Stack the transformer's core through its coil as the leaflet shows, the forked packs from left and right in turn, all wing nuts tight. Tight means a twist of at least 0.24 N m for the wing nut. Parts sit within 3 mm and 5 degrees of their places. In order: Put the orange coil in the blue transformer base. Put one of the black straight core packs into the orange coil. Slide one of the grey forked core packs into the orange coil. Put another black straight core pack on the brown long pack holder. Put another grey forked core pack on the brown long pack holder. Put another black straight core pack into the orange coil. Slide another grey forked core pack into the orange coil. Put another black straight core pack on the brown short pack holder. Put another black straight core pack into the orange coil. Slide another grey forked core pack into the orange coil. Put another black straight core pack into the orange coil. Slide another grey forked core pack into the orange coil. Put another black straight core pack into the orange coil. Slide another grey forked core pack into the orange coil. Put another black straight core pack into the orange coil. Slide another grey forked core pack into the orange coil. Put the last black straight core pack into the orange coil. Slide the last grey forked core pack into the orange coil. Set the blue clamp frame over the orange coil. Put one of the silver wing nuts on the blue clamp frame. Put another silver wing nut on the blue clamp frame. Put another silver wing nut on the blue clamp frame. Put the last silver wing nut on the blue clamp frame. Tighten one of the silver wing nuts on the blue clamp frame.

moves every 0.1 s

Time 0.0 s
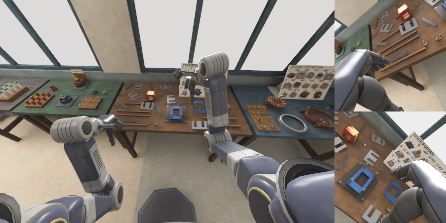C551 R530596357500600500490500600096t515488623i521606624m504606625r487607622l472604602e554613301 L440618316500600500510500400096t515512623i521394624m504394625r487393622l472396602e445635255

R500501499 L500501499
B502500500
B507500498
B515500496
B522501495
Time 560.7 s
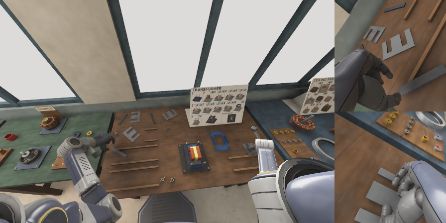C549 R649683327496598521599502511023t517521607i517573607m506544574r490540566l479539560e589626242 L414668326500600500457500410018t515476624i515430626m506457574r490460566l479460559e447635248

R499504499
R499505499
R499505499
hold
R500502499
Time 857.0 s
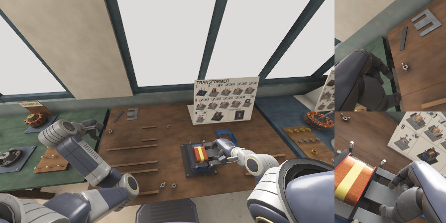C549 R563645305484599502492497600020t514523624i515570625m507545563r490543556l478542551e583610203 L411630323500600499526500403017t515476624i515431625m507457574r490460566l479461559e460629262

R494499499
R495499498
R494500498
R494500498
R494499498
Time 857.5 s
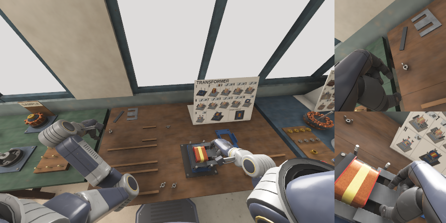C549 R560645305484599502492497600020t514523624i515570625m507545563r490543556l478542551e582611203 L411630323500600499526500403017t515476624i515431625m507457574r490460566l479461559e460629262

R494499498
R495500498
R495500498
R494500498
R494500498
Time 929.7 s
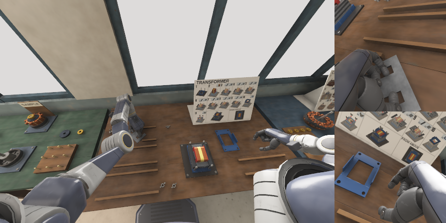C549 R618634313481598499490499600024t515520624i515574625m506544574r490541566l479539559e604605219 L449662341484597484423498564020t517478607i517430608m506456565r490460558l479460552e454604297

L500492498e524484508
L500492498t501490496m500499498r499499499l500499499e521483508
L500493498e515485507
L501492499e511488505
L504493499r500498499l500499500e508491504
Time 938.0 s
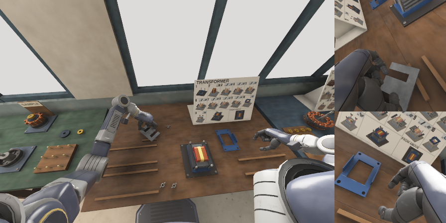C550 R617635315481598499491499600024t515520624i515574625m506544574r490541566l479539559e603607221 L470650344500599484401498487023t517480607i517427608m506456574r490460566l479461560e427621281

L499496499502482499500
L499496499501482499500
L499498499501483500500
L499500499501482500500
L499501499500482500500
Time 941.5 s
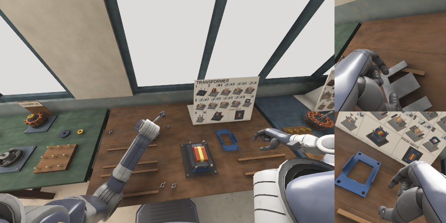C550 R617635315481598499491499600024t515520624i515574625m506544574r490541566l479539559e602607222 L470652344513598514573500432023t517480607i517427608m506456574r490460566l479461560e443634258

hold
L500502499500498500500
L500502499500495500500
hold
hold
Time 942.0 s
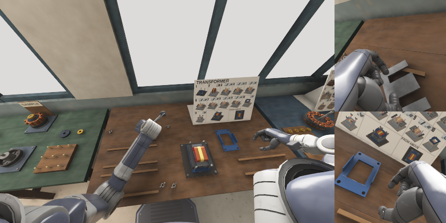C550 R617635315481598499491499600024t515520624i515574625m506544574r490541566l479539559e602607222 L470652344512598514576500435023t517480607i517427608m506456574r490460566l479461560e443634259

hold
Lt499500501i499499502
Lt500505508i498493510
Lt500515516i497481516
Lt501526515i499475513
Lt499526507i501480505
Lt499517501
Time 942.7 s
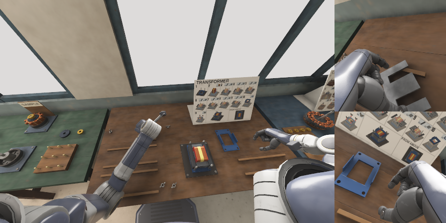C550 R617635315481598499491499600024t515520624i515574625m506544574r490541566l479539559e602607222 L470652344512598514576500435061t517504624i515400625m506456574r490460566l479461560e443634259

Lt498507500i501495499
Lt499503499i500496499
Lt499501500
Lt500497501i500501500
L499502499t500486502i500510502
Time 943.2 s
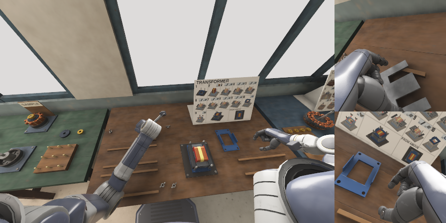C550 R617635315481598499491499600024t515520624i515574625m506544574r490541566l479539559e602607222 L470652344512598514576500435069t515510624i515396624m506456574r490460566l479461560e443634259

L500504499t500484501i500511501
L500506500i500515501
L501507501501499501500t500492499i500512500
L501506500t500487500i500513500
L500503500t500486500i500512500
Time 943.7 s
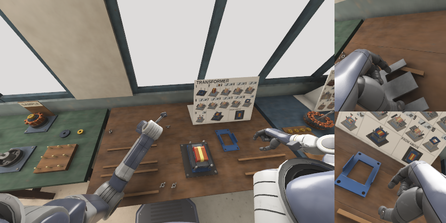C550 R617635315481598499491499600024t515520624i515574625m506544574r490541566l479539559e602607222 L471655345511598515577501436036t515488624i515417625m506456574r490460566l479461560e444634259

Lt500498500i500503500
L499501499t500496500i500505500m500500499r500500499l500500499
Lt500498500i500505500m500500501r500501500l500499500
Lt500497500i500505500r500500501
Lt500501500i500501500m500500501r500500501
Lt500494499i500506499m500500499r500499499l500500499
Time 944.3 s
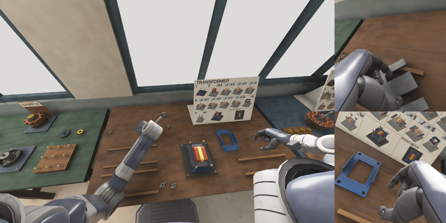C550 R617635315481598499491499600024t515520624i515574625m506544574r490541566l479539559e602607222 L470655345511598515577501436027t515483625i515425625m506456575r490460566l479460560e444634259

Lt500498500i500501500m500500499r500500499l500501500
Lt500495499i500505499
Lt500501500i500498500r500500501
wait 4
L500502499
L500503499
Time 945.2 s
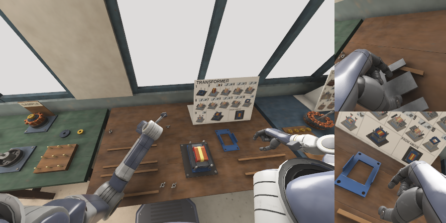C550 R617635315481598499491499600024t515520624i515574625m506544574r490541566l479539559e602607222 L471655345511598515577501436024t515480624i516426625m506456574r490460566l478461560e444634259

L500505499
L500505499500500501500
L499505499
L499504499
L499505499
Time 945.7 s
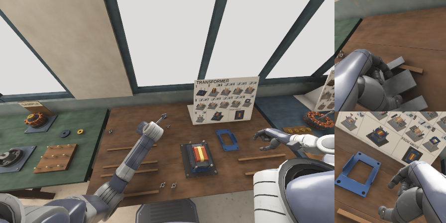C550 R617635315481598499491499600024t515520624i515574625m506544574r490541566l479539559e602607222 L471657345510598515577502436024t515481624i516426625m506456574r490460566l478461560e444634258

L499505499
L499504499
L499503499
L499503499
hold
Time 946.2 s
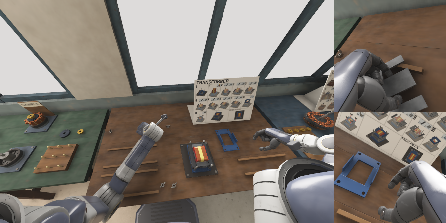C550 R617635315481598499491499600024t515520624i515574625m506544574r490541566l479539559e602607222 L471659345510598515577502436024t515480624i515426625m506456574r490460566l478461560e444634258

hold
hold
L500502499
L500502500t500500501
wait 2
L499501499
hold
Lt499501500
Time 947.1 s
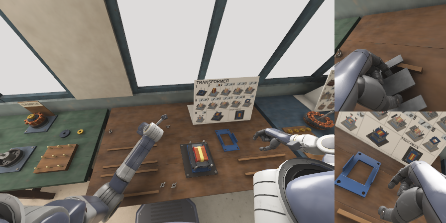C550 R617635315481598499491499600024t515520624i515574625m506544574r490541566l479539559e602607222 L471659345510598515577502436024t515480625i515426625m506456574r490460566l478461560e444634258

hold
hold
L499501498t500502499
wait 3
L500500499
hold
hold
L499500499t500502501
hold
hold
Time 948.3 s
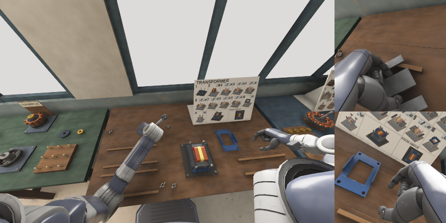C550 R617635315481598499491499600024t515520624i515574625m506544574r490541566l479539559e602607222 L471659345510598515577502436023t515480625i516428625m506456574r490460566l478461560e444634257

Lt500497500i500503500
Lt500494500
Li500504501
Lt500499499i500499500
Lt500494499i500506499r500500499l501499499
L499501500t501487497i501512497m500500497r500500497l501500497
Lt501483496i501516496
Lm500500497r500500497l501500497
Lt501483496i502515496m500500497r500500497l501500497
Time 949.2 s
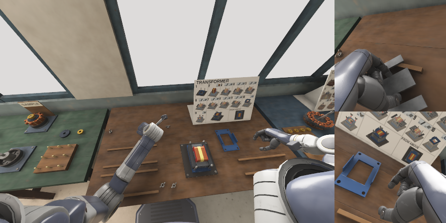C550 R617635315481598499491499600024t515520624i515574625m506544574r490541566l479539559e602607222 L471659345510598515577502436019t515477624i515429625m507456571r490460563l479461556e444634258

Lm500500497r500500497
Lm500500497r500500497l500500498
Lm500500497r500500497l500500498
L499499499
L499497499m500500497r500499497l500499498
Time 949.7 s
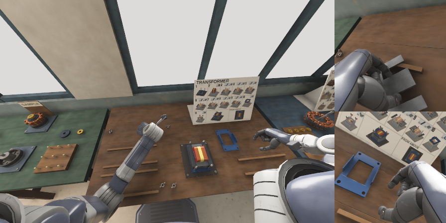C550 R617635315481598499491499600024t515520624i515574625m506544574r490541566l479539559e602607222 L471659345510598515577502436019t515477624i515430625m507456566r490460559l479461553e444634258

L499495499
L500494499
L500496499t502483496m500499498r499499499l500499499
hold
L499498499
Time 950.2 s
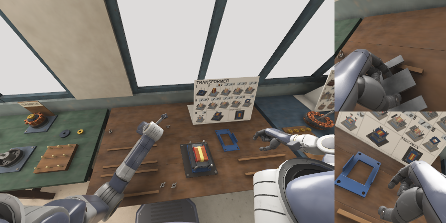C550 R617635315481598499491499600024t515520624i515574625m506544574r490541566l479539559e602607222 L471657345510598515577502436020t515477624i515430625m507455563r490458557l479459551e444634258

Lr500498499l500499500
hold
hold
L499499499
L500498498500501500500
L501497497500502500500
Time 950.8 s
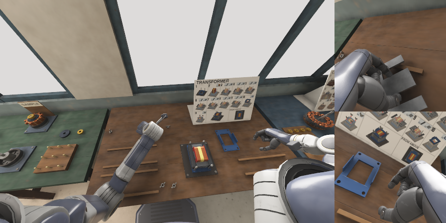C550 R617635315481598499491499600024t515520624i515574625m506544574r490541566l479539559e602607222 L471656345510598515576502435020t515477624i515430625m507455563r490457556l478458551e444634258

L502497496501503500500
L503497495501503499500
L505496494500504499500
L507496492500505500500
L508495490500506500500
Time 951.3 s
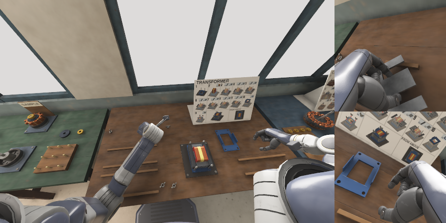C550 R617635315481598499491499600024t515520624i515574625m506544574r490541566l479539559e602607222 L474654342512598514571502429020t515477624i515430625m507455563r490457556l478458551e444635256

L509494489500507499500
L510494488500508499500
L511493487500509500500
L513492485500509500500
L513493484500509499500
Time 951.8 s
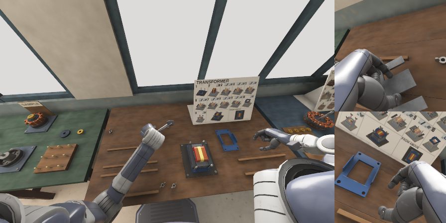C550 R617635315481598499491499600024t515520624i515574625m506544574r490541566l479539559e602607222 L481650335515598512558501419008t515469623i516437623m507455563r490457556l478458551e444635252

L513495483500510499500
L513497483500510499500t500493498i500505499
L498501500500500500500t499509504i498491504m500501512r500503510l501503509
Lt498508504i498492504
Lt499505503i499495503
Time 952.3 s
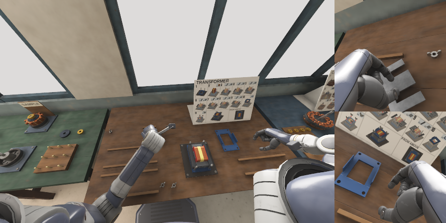C550 R617635316481598499491499600024t515520624i515574625m506544574r490541566l479539559e602607222 L483649333516598511554501416006t515468624i515436625m507457573r490460565l479461559e443636250

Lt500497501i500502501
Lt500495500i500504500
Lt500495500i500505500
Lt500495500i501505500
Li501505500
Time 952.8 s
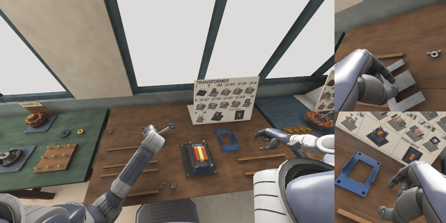C550 R617635315481598499491499600024t515520624i515574625m506544574r490541566l479539559e602607222 L483649333516598511554501416000t515461624i516442626m507456574r490460566l479461560e443636250

Lt500496500i501505500
Lt500511500i499491500
L499503500500499500500t500521500i499482500
L498504501t500519500
L498505501500499500500
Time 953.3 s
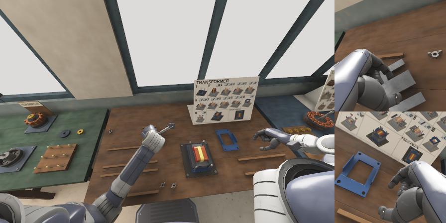C550 R617635315481598499491499600024t515520624i515574625m506544574r490541566l479539559e602607222 L482650333516598511554501416021t515478625i516428626m507456575r490460566l479461560e443636250

L497506501500498500500
L497506502
L497506502501499500500
L497507502500499501500
L497506502500499501500
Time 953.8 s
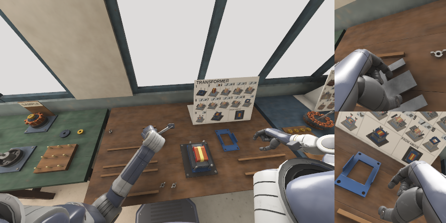C550 R617635315481598499491499600024t515520624i515574625m506544574r490541566l479539559e602607222 L481654335514598512557502418023t515480624i515427626m507456575r490460566l479461560e443636249

L497505501500499500500
L497505500500499500500
L498503500
hold
L499501500
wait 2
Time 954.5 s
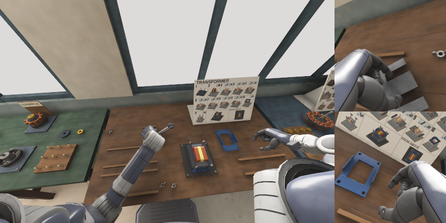C550 R617635315481598499491499600024t515520624i515574625m506544574r490541566l479539559e602607222 L480655335514598512557502418023t515480624i515427626m507456575r490460566l479461560e443636249

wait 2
L499502499
L499503499
L500504500500499500500
L500504500
L500504499
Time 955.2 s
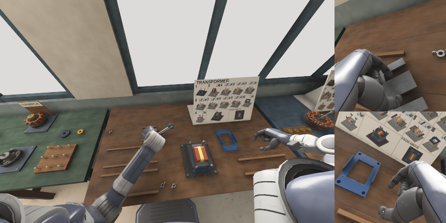C550 R617635315481598499491499600024t515520624i515574625m506544574r490541566l479539559e602607222 L481656336514598512558502419023t515480624i515427626m507456575r490460566l479461560e443636249

L499505499
L499505499
L499505499
L499504499
L499503499
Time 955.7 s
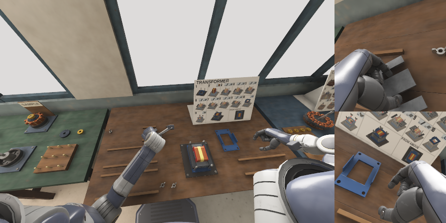C550 R617635315481598499491499600024t515520624i515574625m506544574r490541566l479539559e602607222 L481658336514598512558502419023t515480624i515427626m507456575r490460566l479461560e443636248

L500503499
hold
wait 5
L498501499
hold
L498501499
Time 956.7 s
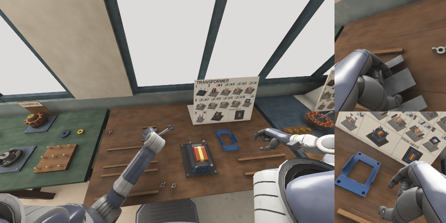C550 R617635315481598499491499600024t515520624i515574625m506544574r490541566l479539559e602607222 L480659336514598512558502419023t515480624i515427626m507456575r490460566l479461560e443636248

L499501499
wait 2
Lt500494500i500506500
hold
Lt500499500i500506500
L499501499t500493499i500506499m500500499l500500499
Lt501487497i501512497m500500497r500500497l500500498
Lt501481495i502517495l501500497
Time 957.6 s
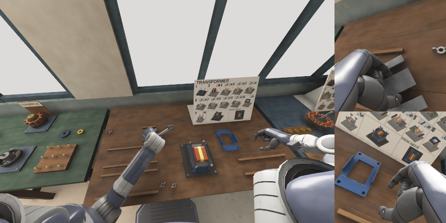C550 R617635315481598499491499600024t515520624i515574625m506544574r490541566l479539559e602607222 L480659336514598512558502419020t515478625i515430626m507456573r490460565l479461559e443636248

Lm500500497r500500497
Lt501481495i502518495m500500497r500500497l501499497
Lm500500497
Lt501482496m500500497r500500497l500500498
Lm500500497r500500497l500500498
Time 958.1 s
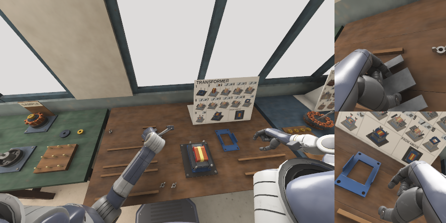C550 R617635315481598499491499600024t515520624i515574625m506544574r490541566l479539559e602607222 L480659335514598512558502419019t515477624i515430625m507456569r490460561l479461555e443636248

Lt502478494i504522494m500500497l500500498
Lt502477494m500500497r500499497l500499498
Li503523493m500500497l500499498
hold
Lm500499498r500499499l500499499
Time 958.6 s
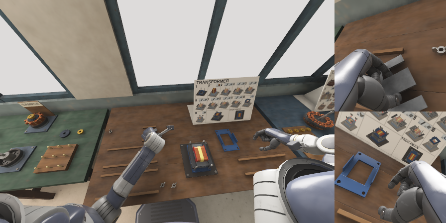C550 R617635315481598499491499600024t515520624i515574625m506544574r490541566l479539559e602607222 L480659335514598512558502419019t515477624i515430625m507456564r490459557l479460552e443636248

hold
hold
L500499499r499499499l500499499
L500497499
L500495499
L500494499
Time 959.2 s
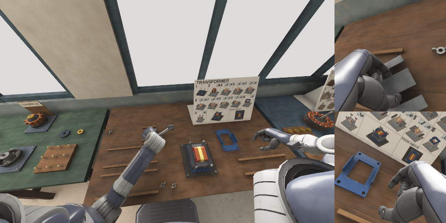C550 R617635315481598499491499600024t515520624i515574625m506544574r490541566l479539559e602607222 L481658335514598512558502419019t515477624i514430625m507455563r490458556l478458551e443636248

hold
L499498499
hold
hold
L499499500
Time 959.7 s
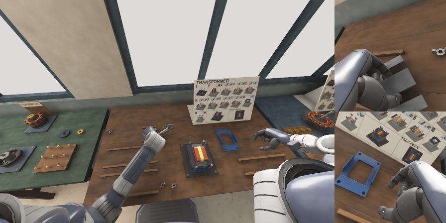C550 R617635315481598499491499600024t515520624i515574625m506544574r490541566l479539559e602607222 L481657335514598512558502419019t515477624i514430625m507455563r490458556l478458551e443636249

L499498499t501476493r500499500
L500498498500501500500
L501498497
L502497495500502500500
L503497494500503500500
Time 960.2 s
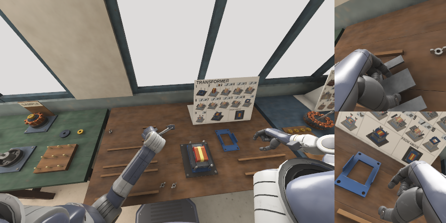C550 R617635315481598499491499600024t515520624i515574625m506544574r490541566l479539559e602607222 L482656334514598511556502417019t514477624i514430625m507455563r490457556l478458551e443636248

L504497492501503500500
L505497490501504500500
L506497489500505500500
L507497489500506500500
L508498488500507500500
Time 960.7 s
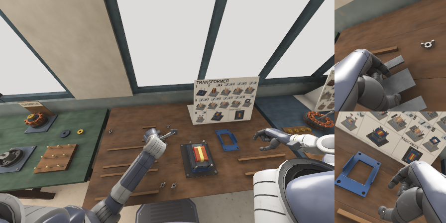C550 R617635315481598499491499600024t515520624i515574625m506544574r490541566l479539559e602607222 L485654329515598511548502412019t514477624i514430625m507455563r490457556l478458551e443636245

L508497487500507499500
L508497486500506499500
L508497486500506500500
L507498486500506500500
L507498487500506500500
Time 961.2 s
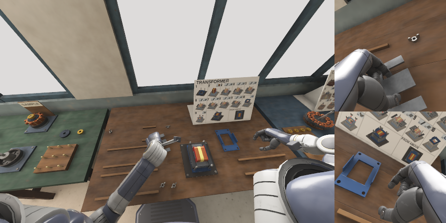C550 R617635315481598499491499600024t515520624i515574625m506544574r490541566l479539559e602607222 L490653322516598509537502407019t514477624i514430625m507455563r490457556l478458551e443636240

L508498487500507500500
L508497487500507499500
L507497487500506499500
L507498487500506500500
L508498487500507500500
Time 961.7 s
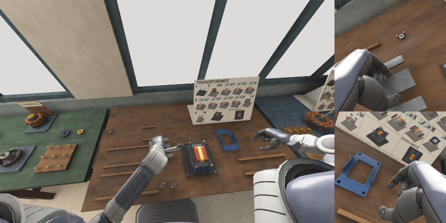C550 R617635315481598499491499600024t515520624i515574625m506544574r490541566l479539559e602607222 L495652315518598506525502403019t514477624i514430625m507455563r490457556l478458551e442636235

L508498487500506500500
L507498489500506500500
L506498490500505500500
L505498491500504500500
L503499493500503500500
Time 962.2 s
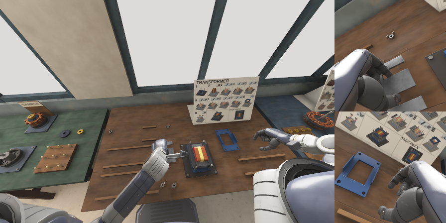C550 R617635315481598499491499600024t515520624i515574625m506544574r490541566l479539559e602607222 L499651310518598504516502401019t514477624i514430625m507455563r490457556l478458551e442636233

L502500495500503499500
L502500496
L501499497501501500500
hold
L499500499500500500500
